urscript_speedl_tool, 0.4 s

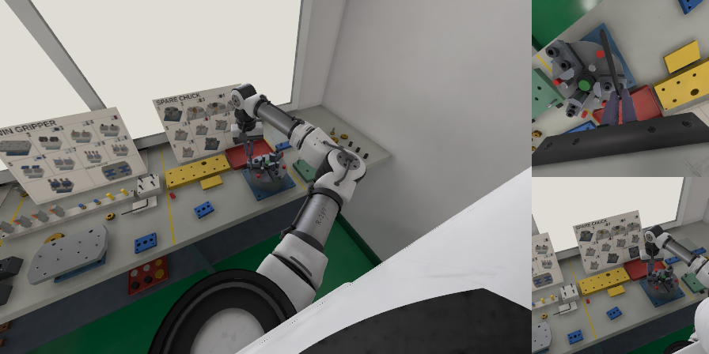R -67 471 548, 0 100 0, -99 0 -16, 7. Base. Head -26 49. Camera 1478, 0 75 66, 100 0 0

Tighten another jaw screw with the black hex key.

speedl(in_tool([0.000, 0.000, 0.006, 0.00, 0.00, 0.40]), a=5)
rq_move(255)
set_base([0.000, 0.000, 0.000])
set_head([0.00, 0.00])
